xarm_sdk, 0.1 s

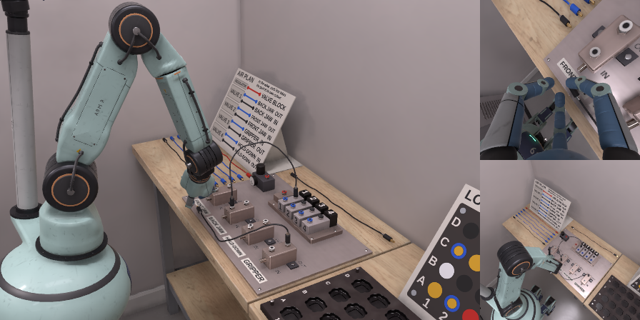R 317 45 50, 20 58 -79, 17 -81 -56, 22, tips 0 -19 147, 16 10 146, -16 9 146. Camera -279 -1015 755, 53 73 -44, 81 -59 -2
arm.set_servo_cartesian([316.9, 45.0, 50.5, -144.6, -15.1, 1.5])
arm.set_gripper_position(130)
arm.move_thumb(0.0, -19.0, 146.6)
arm.move_index(16.4, 9.8, 146.3)
arm.move_middle(-16.1, 9.1, 146.4)

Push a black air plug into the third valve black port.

arm.set_servo_cartesian([317.7, 43.5, 49.4, -143.0, -9.5, -6.3])
arm.move_thumb(0.0, -18.9, 146.4)
arm.move_index(16.3, 9.8, 146.4)
arm.move_middle(-16.3, 9.1, 146.4)
